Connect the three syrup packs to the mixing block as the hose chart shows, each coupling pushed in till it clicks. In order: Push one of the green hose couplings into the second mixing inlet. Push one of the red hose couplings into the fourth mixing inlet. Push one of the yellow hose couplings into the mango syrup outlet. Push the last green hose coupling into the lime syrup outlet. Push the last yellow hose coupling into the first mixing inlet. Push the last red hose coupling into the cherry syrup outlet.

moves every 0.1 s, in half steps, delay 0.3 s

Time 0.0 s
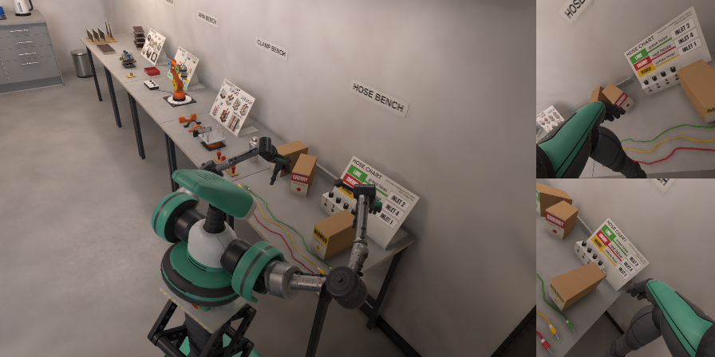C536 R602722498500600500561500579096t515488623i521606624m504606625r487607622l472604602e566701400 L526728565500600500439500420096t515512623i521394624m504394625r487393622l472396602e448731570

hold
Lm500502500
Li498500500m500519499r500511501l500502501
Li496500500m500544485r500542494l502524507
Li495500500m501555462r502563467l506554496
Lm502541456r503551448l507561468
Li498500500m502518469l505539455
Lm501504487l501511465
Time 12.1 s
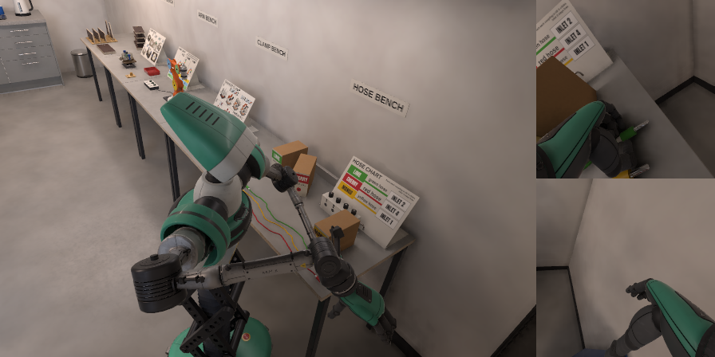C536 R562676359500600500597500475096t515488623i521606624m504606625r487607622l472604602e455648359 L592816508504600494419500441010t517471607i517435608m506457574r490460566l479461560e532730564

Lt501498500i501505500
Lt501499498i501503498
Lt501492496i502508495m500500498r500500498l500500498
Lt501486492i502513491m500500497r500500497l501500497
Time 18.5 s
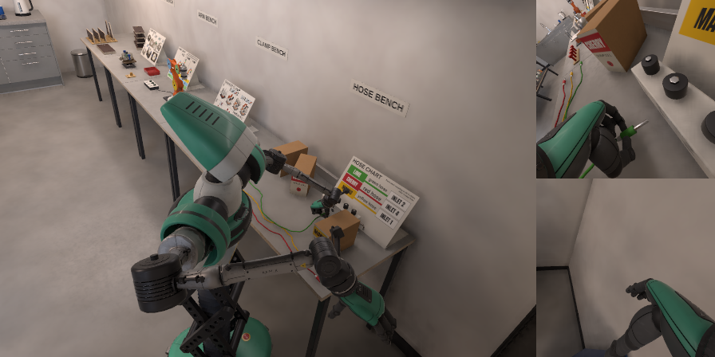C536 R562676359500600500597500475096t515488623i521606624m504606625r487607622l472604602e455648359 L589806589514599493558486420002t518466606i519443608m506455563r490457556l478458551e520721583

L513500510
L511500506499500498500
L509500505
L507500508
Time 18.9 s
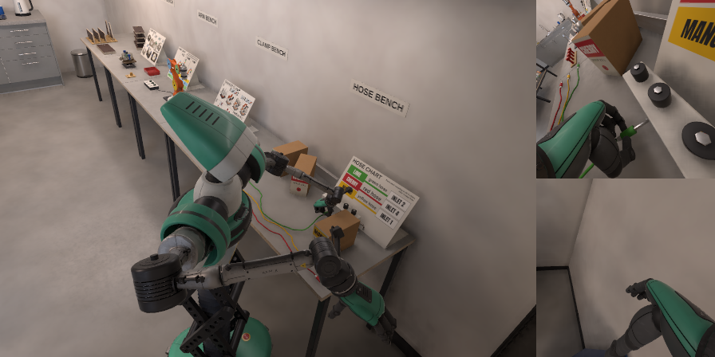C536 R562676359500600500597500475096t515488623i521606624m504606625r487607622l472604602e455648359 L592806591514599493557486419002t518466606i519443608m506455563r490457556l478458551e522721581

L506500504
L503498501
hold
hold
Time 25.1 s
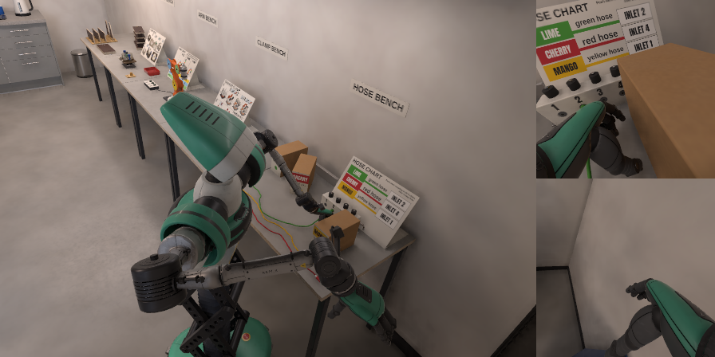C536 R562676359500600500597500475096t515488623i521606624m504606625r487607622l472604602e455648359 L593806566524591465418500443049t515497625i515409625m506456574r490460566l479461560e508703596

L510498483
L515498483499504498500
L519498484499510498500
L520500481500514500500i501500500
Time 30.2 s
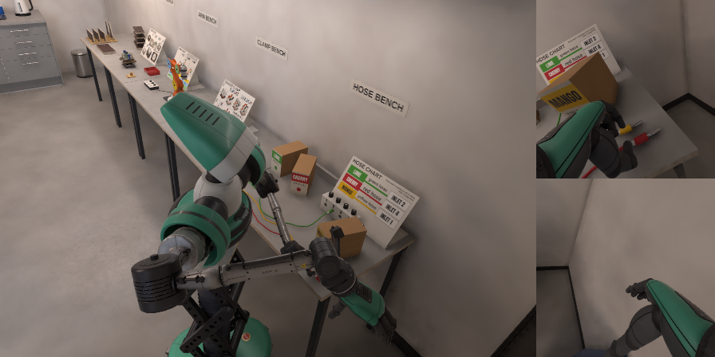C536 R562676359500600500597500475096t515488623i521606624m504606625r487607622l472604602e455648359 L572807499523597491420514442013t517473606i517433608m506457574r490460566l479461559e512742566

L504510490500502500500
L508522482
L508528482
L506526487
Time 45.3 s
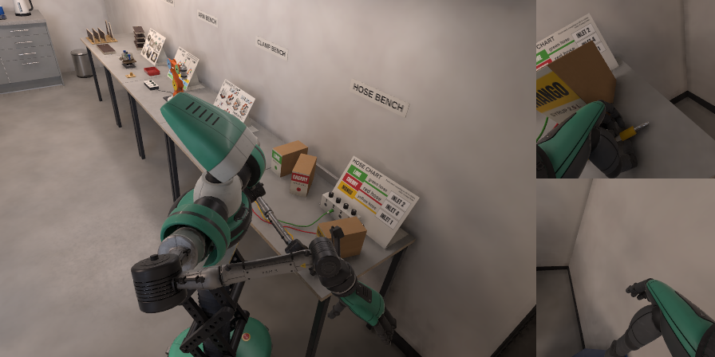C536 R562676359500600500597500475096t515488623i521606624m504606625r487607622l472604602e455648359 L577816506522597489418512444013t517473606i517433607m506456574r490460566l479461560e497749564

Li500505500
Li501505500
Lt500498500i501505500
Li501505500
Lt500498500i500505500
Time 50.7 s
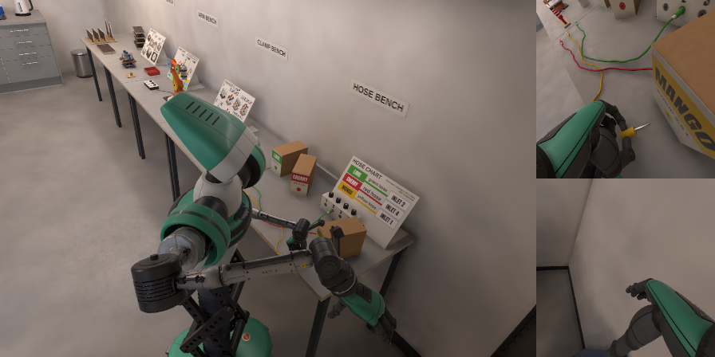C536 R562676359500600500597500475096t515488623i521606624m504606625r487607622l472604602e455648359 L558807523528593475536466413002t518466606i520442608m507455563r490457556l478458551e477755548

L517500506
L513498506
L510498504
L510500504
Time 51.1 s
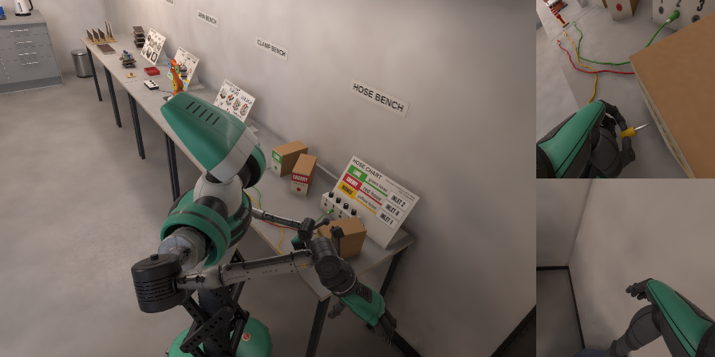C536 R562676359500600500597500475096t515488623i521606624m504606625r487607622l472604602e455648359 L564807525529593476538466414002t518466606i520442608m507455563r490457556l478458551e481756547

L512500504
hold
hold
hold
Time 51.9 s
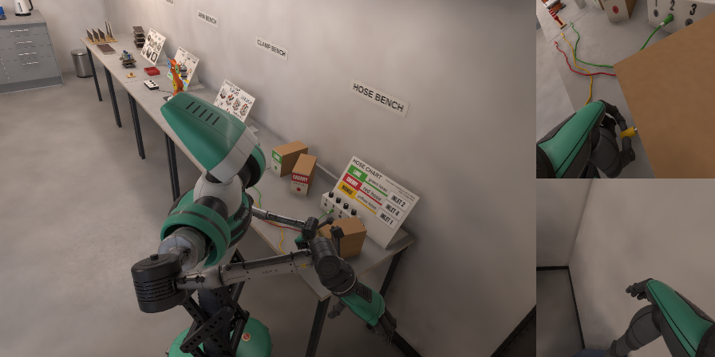C536 R562676359500600500597500475096t515488623i521606624m504606625r487607622l472604602e455648359 L568807526529593476538466414002t518466606i520442608m507455563r490457556l478458551e485756547

L525498509t504491496i501510495e522500506
L523502508t504489495i502511494
L525500507t504488494i503513493
L525500509t504486493i502514492
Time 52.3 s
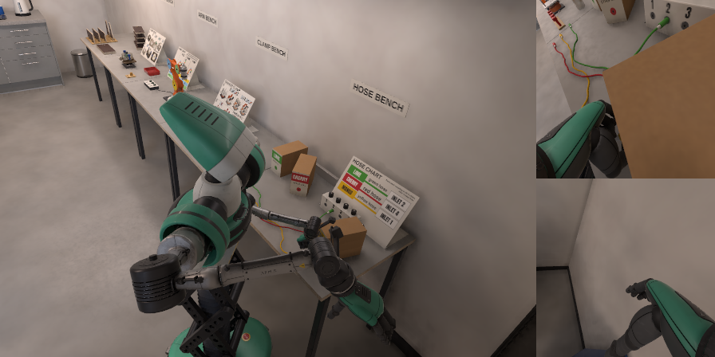C536 R561676359500600501597500475096t515488623i521606624m504606625r487607622l472604602e455648359 L570807527529593476538466414002t517466606i519442608m507455563r490457556l478458551e487756547

L525500509t505485492i502516491
L525500509
hold
hold
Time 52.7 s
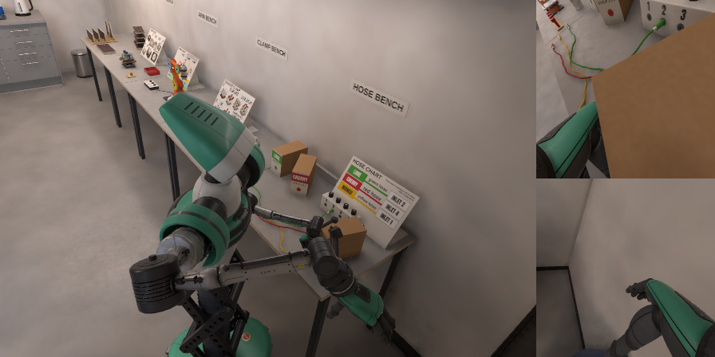C536 R561676359500600501597500475096t515488623i521606624m504606625r487607622l472604602e455648359 L573807528529593476538466414002t516465605i518442608m507455563r490457556l478458551e490756547

hold
hold
L500502500
L495502498t504488494i502512493
Lt501496498i501504498
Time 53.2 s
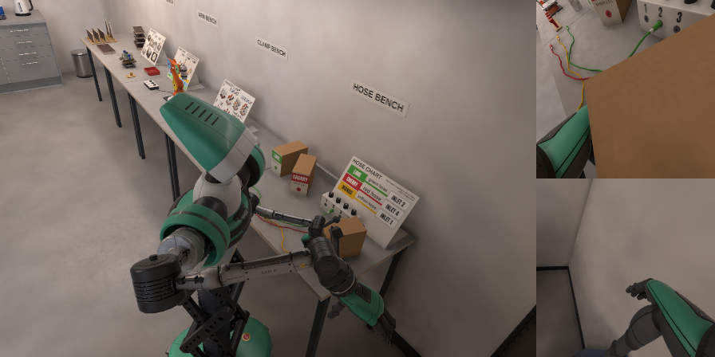C536 R561676359500600501597500475096t515488623i521606624m504606625r487607622l472604602e455648359 L575807529529593476538466414002t516466605i518442608m507455563r490457556l478458551e491756547

L498500501t499500500i500499500
L496492501t499501500i500499500
L493484503t500503501i500499500
L489474504t500503499i500498499
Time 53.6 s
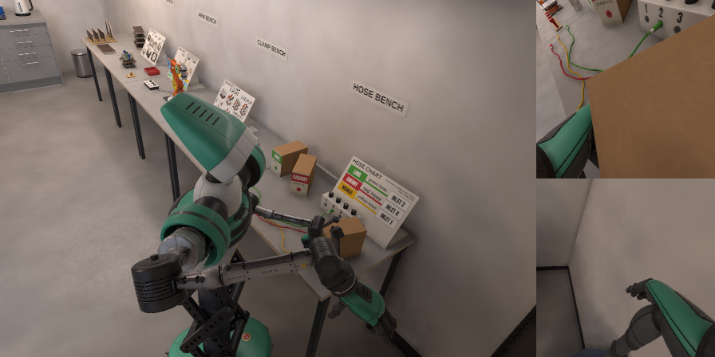C536 R562676359500600500597500475096t515488623i521606624m504606625r487607622l472604602e455648359 L575807529529592476538466414002t517466606i518442608m507455563r490457556l478458551e490756547

L487466505t500505499i499494499m500500502r500501501l500501501
L480460499499504498500t500502500m500501505r500501502
L471454492496510495500t501501501m500500506r500502506l500501504
L461444488490518491500t501502501i500497500m500500506r500501504l501501504e456490531
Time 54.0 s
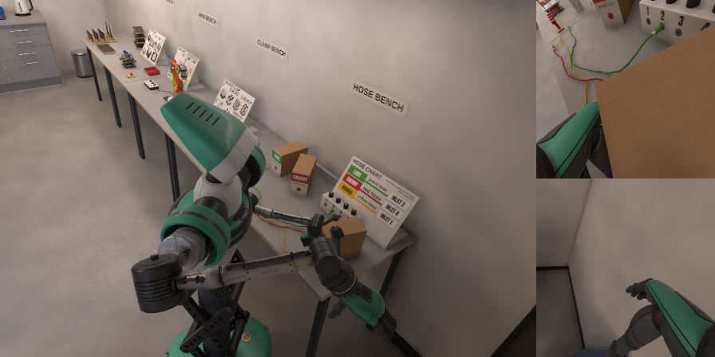C536 R562676359500600500597500475096t515488623i521606624m504606625r487607622l472604602e455648359 L573803529529593476538465414007t516469606i518439608m507455563r490457556l478458551e489756548

L452438487485524489500m500500506r500503504l501501506e444484538
L454444486482528488500r500501505e438480538
L461458488482530488500m500501503l500501504
L471470492482530488500r500499503l500500502
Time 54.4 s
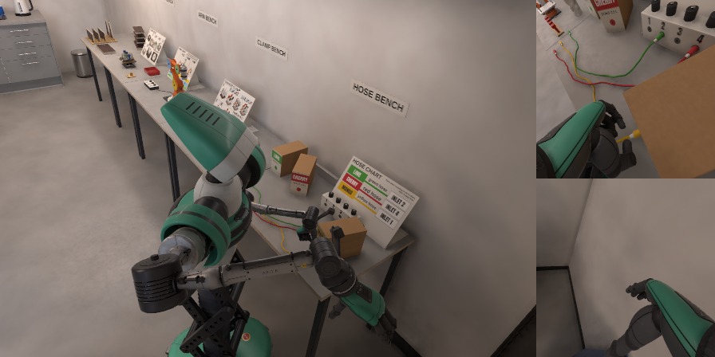C536 R562676359500600501597500475096t515488623i521606624m504606625r487607622l472604602e455648359 L567794528531591471531461413011t517471606i517434608m507456569r490459560l478460554e483755551

L476476495483528490500
L483482494485522491500r500500501
L488488496491514493500
hold
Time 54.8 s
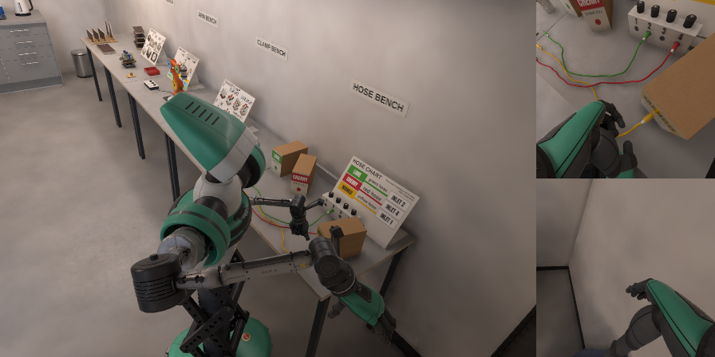C536 R562676359500600500597500475096t515488623i521606624m504606625r487607622l472604602e455648359 L559784525530583453509449415013t517473606i518433608m507457574r490460565l478461559e471751559

L497498499499502498500
hold
L500500500
L501502502
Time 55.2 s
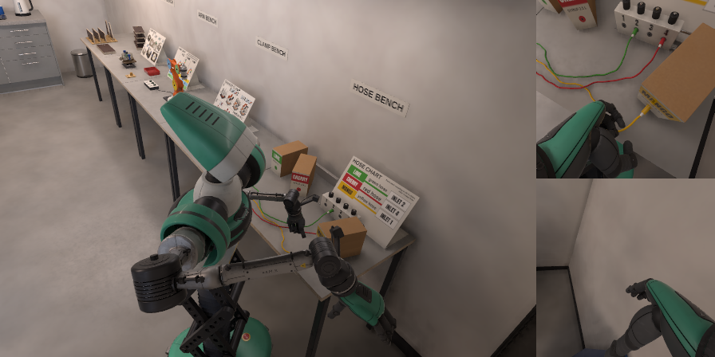C536 R562676359500600501597500475096t515488623i521606624m504606625r487607622l472604602e455648359 L556781524529578444496443418013t517473606i518433608m507457574r490460566l478461559e464747562

L509512505503494503500t500497499i500502499m500500499r500500499
L518524508509488507500t500499500i500501500m499500500r499500500
L530538510516480508500t500498499i500502499r500500499
L538548513522474511500t500501501i500500501m500500501r500500501
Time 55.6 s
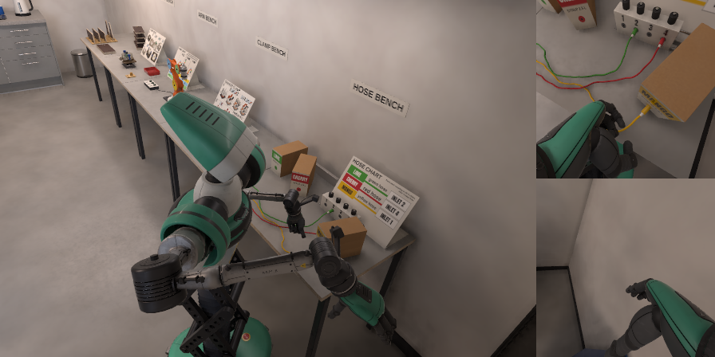C536 R562676359500600500597500475096t515488623i521606624m504606625r487607622l472604602e455648359 L556781524529578444496443418013t517473606i518433608m507457574r490460566l478461559e464747562

L542552513522472511500e564524472
L539552512522472511500e564520472
L534548510519478510500
L529544508514484507500
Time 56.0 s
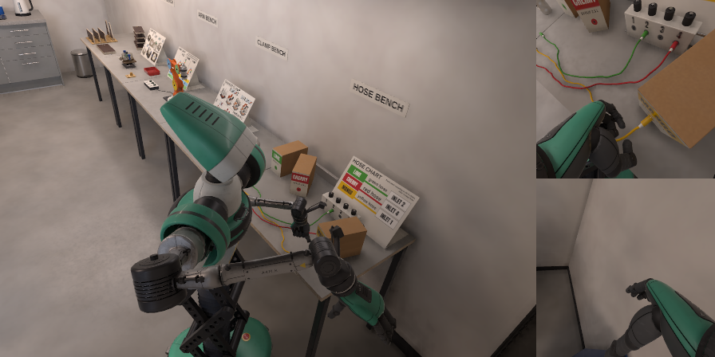C536 R562676359500600500597500475096t515488623i521606624m504606625r487607622l472604602e455648359 L564792527531587461516455412011t517472607i518434608m506457574r490460566l478461559e476753556

L522540502506490504500
L516536498
L511530496
L506524498
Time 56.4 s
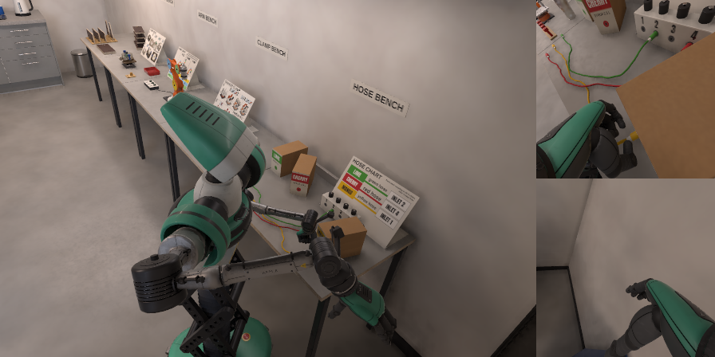C536 R562676359500600500597500475096t515488623i521606624m504606625r487607622l472604602e455648359 L570802529530592474529465411012t517472607i518434608m506457574r490460566l478461559e485755551

L503512497
hold
hold
Lt500497500i500503500
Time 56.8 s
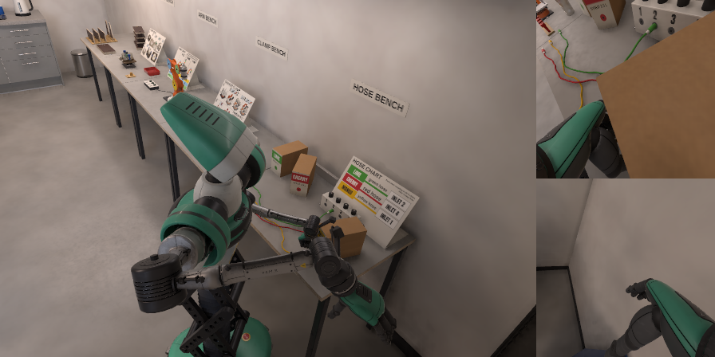C536 R562676359500600500597500475096t515488623i521606624m504606625r487607622l472604602e455648359 L572807529530592474530465411012t517472607i518434608m506457574r490460566l478461559e486756549

Lt500495500i500505500
Li500505500
Li501505500
Lt500503500i501506500
Lt500503499
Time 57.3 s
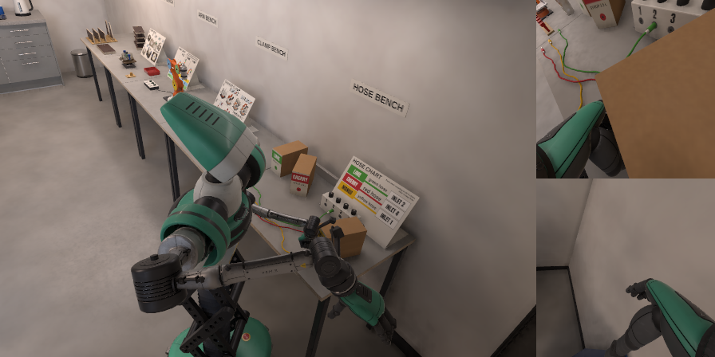C536 R562676359500600500597500475096t515488623i521606624m504606625r487607622l472604602e455648359 L572807528530592474529465411006t517469607i518438608m506457574r490460566l478461559e486756549

Lt500501499i500501499
Lt501493497i501505496m500500498r500500498l501500499
L500500500t501487495i502511493m500500497r500500497l501500497
Lt502483492i503515491m500500497
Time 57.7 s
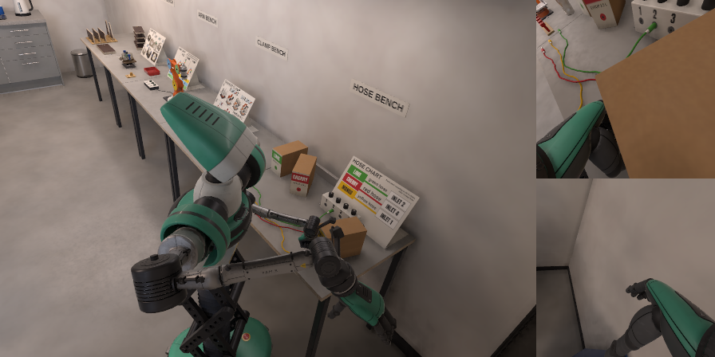C536 R562676359500600500597500475096t515488623i521606624m504606625r487607622l472604602e455648359 L572807528530592474530465411006t517471607i519442609m506457574r490460566l478461559e486756549

Lm500500497r500500497
Lt502484492i503515491m500500497r500500497l500500498
Lm500500497l500500498
Li503516490m500500497r500500497l500499498
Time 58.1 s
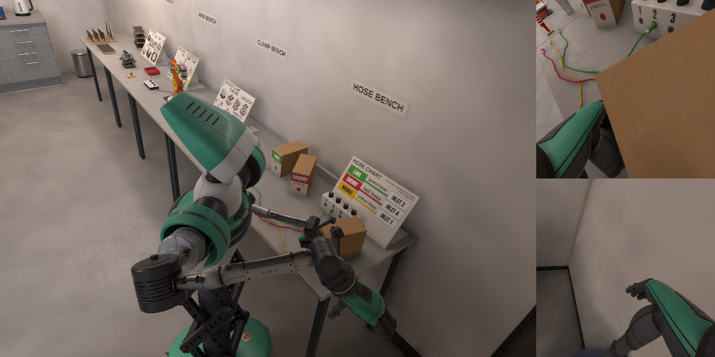C536 R562676359500600501597500475096t515488623i521606624m504606625r487607622l472604602e455648359 L572807528530592474529465411002t518467606i519443607m506457571r490460564l479461557e486756549

Lm500500497r500500497l501499498
hold
Lm500500497r500499498l500499498
L501500502
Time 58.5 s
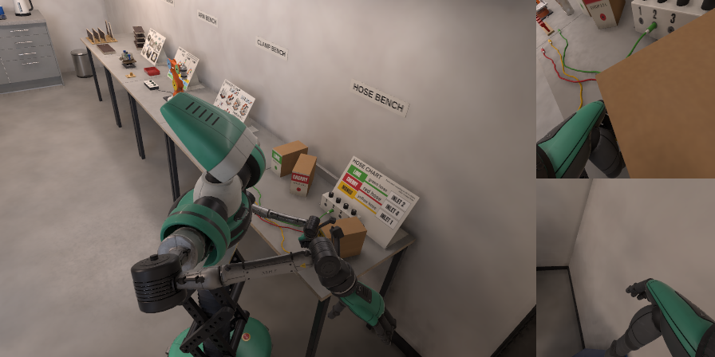C536 R562676359500600501597500475096t515488623i521606624m504606625r487607622l472604602e455648359 L572807528530592474529465411001t518466606i519443608m507457567r490460560l479460554e486756549

L506500504
L512500504m500499498r500499498l500499498
L517500506
L523500508
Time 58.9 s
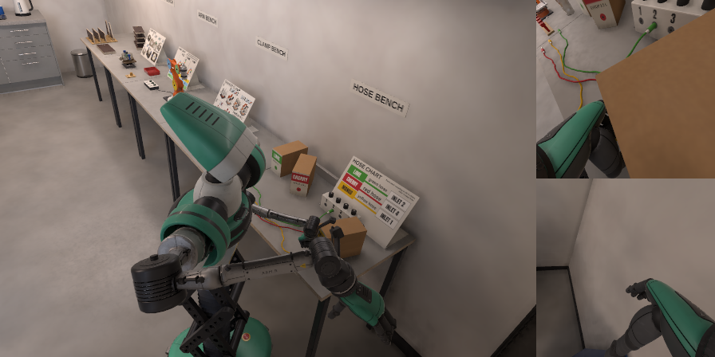C536 R562676359500600501597500475096t515488623i521606624m504606625r487607622l472604602e455648359 L572807528530592474529465411001t518466606i519443608m507457564r490459558l479459552e486756549

Lm500499500r499498499
hold
L515502505
hold
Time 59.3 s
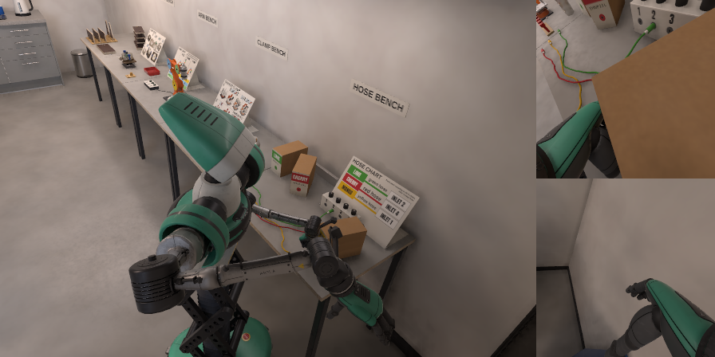C536 R561676359500600501597500475096t515488623i521606624m504606625r487607622l472604602e455648359 L573807529530592474530465411001t516466605i519443608m507456563r490459556l478458551e488756549

hold
L503500501
L493500499t503489495i502513493
Lt501496498i501505498
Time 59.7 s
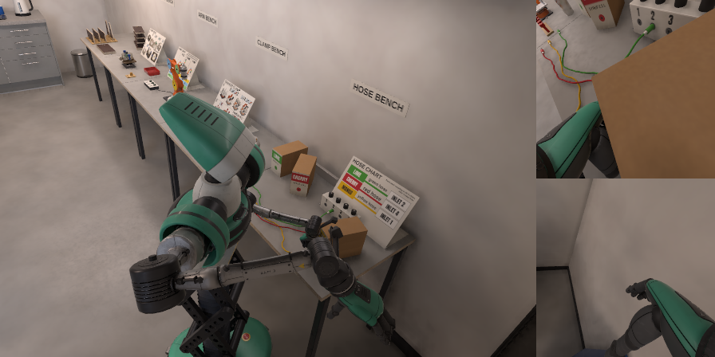C536 R561676359500600501597500475096t515488623i521606624m504606625r487607622l472604602e455648359 L574807529530592474530465411002t516466605i519443608m507455563r490457556l478458550e488756549

L500500500t499500500i499500500
L499492503t498501500i499499500
L495484504t499503501i500499500e500496511
L491476504t500503499i500498499
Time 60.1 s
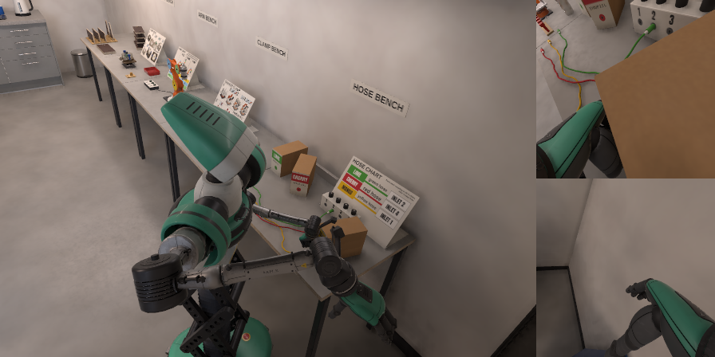C536 R562676359500600500597500475096t515488623i521606624m504606625r487607622l472604602e455648359 L573807529530592474530465411002t517466606i520442608m507455563r490457556l478458550e487756549

L486468503t500505499i499494499m500501502r500501501l500501501
L481462501499502498500t501502500m500501505r500501502l501503503
L473458496497506497500m500502507r500502506l500502504
L461446490490512496500t501502501i499497500m500501507r500501504l501502506
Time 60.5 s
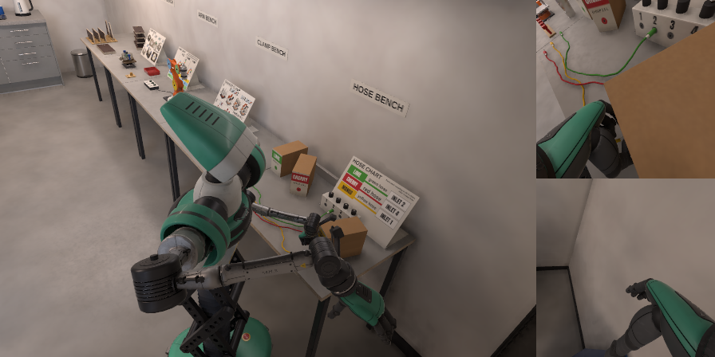C536 R562676359500600500597500475096t515488623i521606624m504606625r487607622l472604602e455648359 L572803529530592474529465411007t516469606i519440608m507455563r490457556l478458550e486755551

L454436486484518493500m500500506
L456442488482524492500i499498500r500502503l501500504e445480535
L463456489481526490500r500502503l500500502e446476537
L473466492481526490500r500501503l500500502
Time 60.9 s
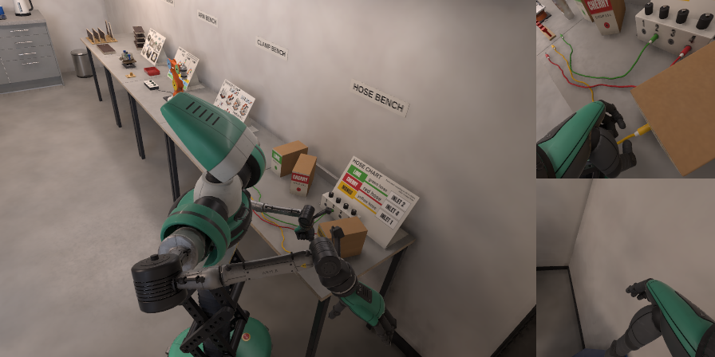C536 R562676359500600501597500475096t515488623i521606624m504606625r487607622l472604602e455648359 L565792528531589468523460411011t517472606i518434608m507457571r490459561l478461556e481754553

L480474493483522490500m500500501
L485482495486516493500r500499501
L490490496490512496500r500499501
L495494498r500499501
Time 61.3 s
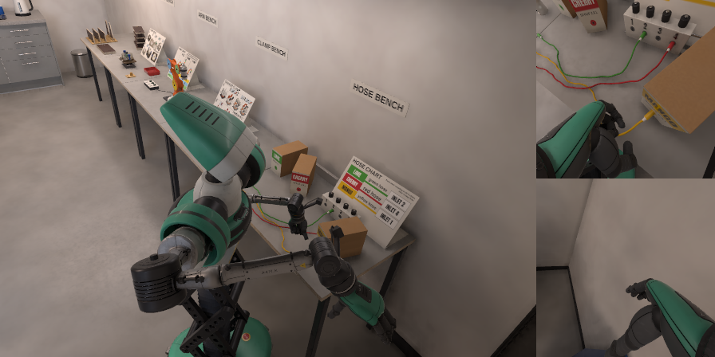C536 R562676359500600500597500475096t515488623i521606624m504606625r487607622l472604602e455648359 L558783525530582451504448415014t517473607i517433608m507456574r490461564l478461559e470750560

L497498499r500500501
Lr500500501
hold
hold
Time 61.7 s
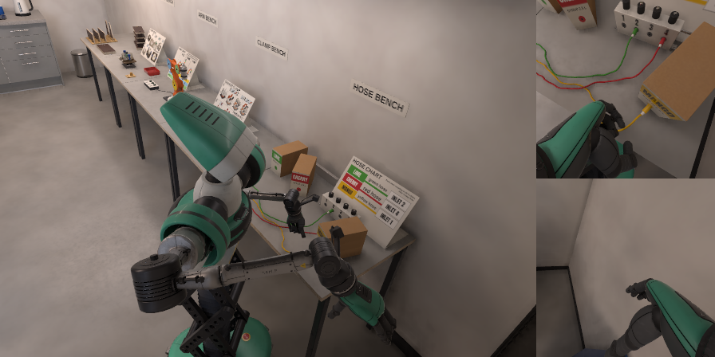C536 R562676359500600501597500475096t515488623i521606624m504606625r487607622l472604602e455648359 L556781524528578444496443418014t517473607i517433608m507456574r490460565l478461559e464747562

Ri499500500m500493500r500499500
Ri497500500m500467494r500480501l501492504
Ri495500500m501445473r501448487l503463506
Ri495500500m502449457r502437457l507439486
Rm502472461r502458447l506447460
Rm501492478r502486461l505473456
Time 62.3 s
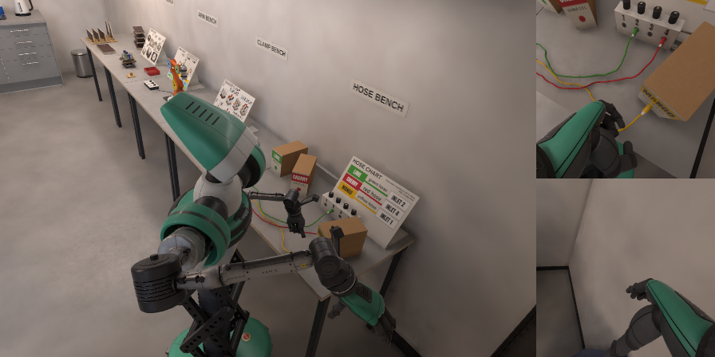C536 R562676359500600500597500475092t515488623i519606624m504584623r487594623l472599605e455648359 L556781524528578444496443418014t517473607i517433608m507456574r490460566l478461559e464747562

Rm500497492r501499487l501496474
Rm500500494r500500498l500500491
Rm500500496r500500498
Rr500501497l500500498
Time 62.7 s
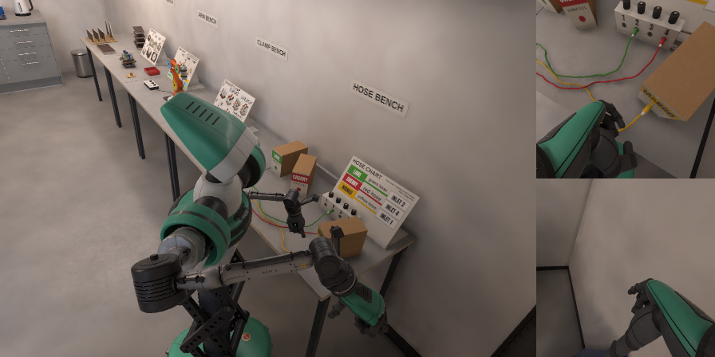C536 R562676359500600500597500475072t515488623i515605624m506544580r490540571l479538572e455648359 L556781524528578444496443418014t517473607i517433608m507456574r490460566l478461559e464747562

Rr500500498l500500498
Rr500500498
Rr500500499l500500498 B499502503
B497505511
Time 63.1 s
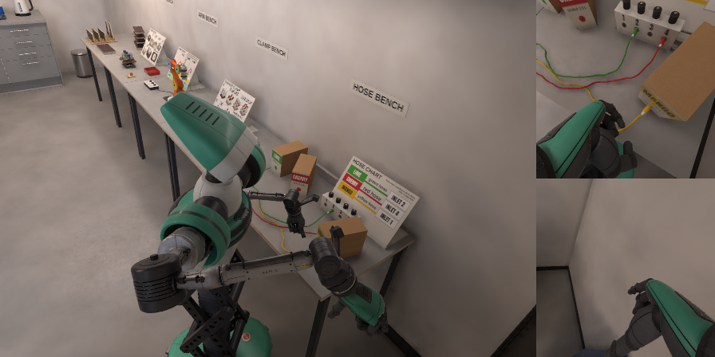C536 R562676359500600500597500475072t515488623i515605624m506543574r490540567l479538562e455648359 L556781524528578444496443418014t517473607i517433608m507456574r490460566l478461559e464747562

B495510522
B492515532
B489520542
B486524552
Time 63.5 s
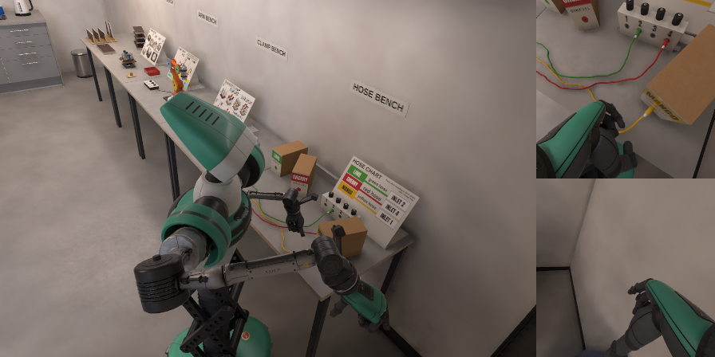C536 R564676362500600501597500477072t515488623i515605624m506543574r490540566l478539560e457648360 L555781527530578445498443418014t517473607i517433608m507456574r490460566l478461559e463747563

B484527560
B482530567
B481533573
B479535578
